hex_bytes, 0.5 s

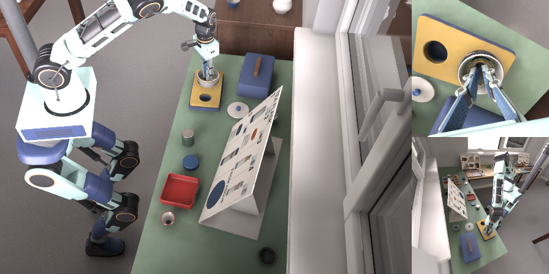R 4 1088 1192, 4 100 2, -52 0 85, 14. Base. Camera 1152, 0 78 62, 100 0 0

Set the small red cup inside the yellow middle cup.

7FD8057FD8017FF801FFF800800800
